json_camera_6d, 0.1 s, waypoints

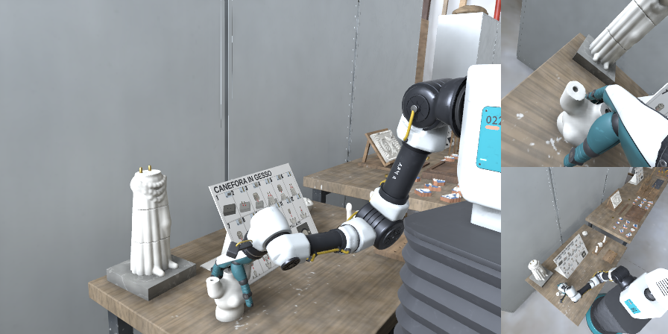R -49 308 988, -1 97 22, -77 -15 62, 96, tips 15 -13 123, 21 106 124, 4 106 126, -13 107 121, -28 105 102. Base. Camera 585, 1 -97 -22
{"arm": {"position": [-0.049, 0.308, 0.988], "rotation": [-0.637, 0.166, -0.752, -0.770, -0.150, 0.620], "gripper": 0.096, "thumb": [0.015, -0.013, 0.123], "index": [0.021, 0.106, 0.124], "middle": [0.004, 0.106, 0.126], "ring": [-0.013, 0.107, 0.121], "little": [-0.028, 0.105, 0.102]}, "base": [0.000, 0.000, 0.000]}

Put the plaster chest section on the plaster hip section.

{"arm": {"position": [-0.049, 0.307, 0.988], "rotation": [-0.628, 0.169, -0.760, -0.778, -0.152, 0.610], "gripper": 0.096, "thumb": [0.015, -0.003, 0.125], "index": [0.021, 0.101, 0.126], "middle": [0.004, 0.101, 0.126], "ring": [-0.013, 0.102, 0.121], "little": [-0.028, 0.101, 0.104]}, "base": [0.000, 0.000, 0.001]}
